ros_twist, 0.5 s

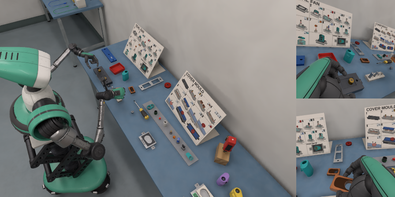R 499 12 145, 23 63 -74, 94 -33 1, 22, tips 15 19 124, 16 66 126, 7 45 63, -10 43 56, -22 42 51. L 442 368 128, -7 -81 -58, -100 8 1, 30, tips 15 -16 125, 16 -78 125, 6 -44 74, -10 -40 66, -22 -39 60. Base. Camera 169 -914 1237, 33 54 -77, 86 -51 1

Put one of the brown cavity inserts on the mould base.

right_twist: {linear: {x: -0.004, y: 0.240, z: -0.023}, angular: {x: -0.01, y: 0.00, z: 0.26}}
right_gripper: {position: 0.006}
right_thumb: {thumb_x: 0.003, thumb_y: 0.001, thumb_z: 0.000}
right_index: {index_x: 0.000, index_y: 0.000, index_z: 0.000}
right_middle: {middle_x: 0.000, middle_y: 0.000, middle_z: 0.000}
right_ring: {ring_x: 0.000, ring_y: 0.000, ring_z: 0.000}
right_little: {little_x: 0.000, little_y: 0.000, little_z: 0.000}
left_twist: {linear: {x: 0.000, y: 0.000, z: 0.000}, angular: {x: 0.00, y: 0.00, z: 0.00}}
left_gripper: {position: 0.030}
left_thumb: {thumb_x: 0.000, thumb_y: 0.000, thumb_z: 0.000}
left_index: {index_x: 0.000, index_y: 0.000, index_z: 0.000}
left_middle: {middle_x: 0.000, middle_y: 0.000, middle_z: 0.000}
left_ring: {ring_x: 0.000, ring_y: 0.000, ring_z: 0.000}
left_little: {little_x: 0.000, little_y: 0.000, little_z: 0.000}
cmd_vel: {linear: {x: 0.000, y: 0.000}, angular: {z: 0.000}}
